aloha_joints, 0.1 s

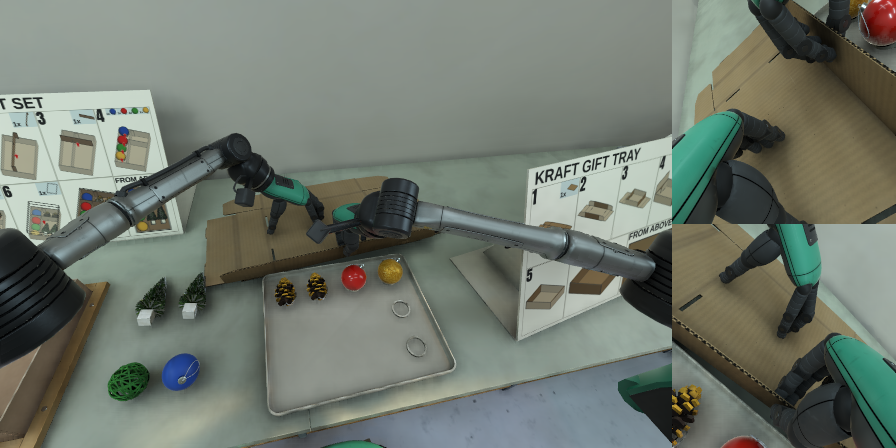R joints 59 55 -67 123 -144 72 -121, 479 -137 47, -1 0 -100, 99 14 0, 0, tips 14 40 122, 18 53 124, 4 54 126, -13 51 122, -28 52 110. L joints 79 8 -77 48 99 -64 -58, 588 -48 21, -1 2 -100, -3 100 2, 96, tips 15 9 124, 21 -102 125, 3 -105 126, -12 -104 122, -28 -101 104. Torso joints 230. Base. Head -14 38. Camera 144 -21 482, 67 -19 -72, -24 -97 3
[1.377, 0.143, -1.335, 0.840, 1.729, -1.113, -1.014, 1.00, 0.015, 0.009, 0.124, 0.021, -0.102, 0.125, 0.003, -0.105, 0.126, -0.012, -0.104, 0.122, -0.028, -0.101, 0.104, 1.036, 0.968, -1.174, 2.150, -2.512, 1.259, -2.111, 0.00, 0.014, 0.040, 0.122, 0.018, 0.053, 0.124, 0.004, 0.054, 0.126, -0.013, 0.051, 0.122, -0.028, 0.052, 0.110, 0.230, 0.000, 0.000, 0.000, -0.243, 0.664]

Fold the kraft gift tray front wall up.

[1.388, 0.135, -1.343, 0.834, 1.720, -1.124, -0.995, 0.99, 0.015, 0.010, 0.124, 0.021, -0.104, 0.125, 0.002, -0.106, 0.126, -0.012, -0.104, 0.122, -0.028, -0.103, 0.104, 1.038, 0.965, -1.172, 2.147, -2.510, 1.270, -2.103, 0.00, 0.018, 0.064, 0.110, 0.020, 0.036, 0.116, 0.004, 0.052, 0.124, -0.013, 0.049, 0.122, -0.027, 0.052, 0.110, 0.230, 0.000, 0.000, 0.000, -0.242, 0.664]
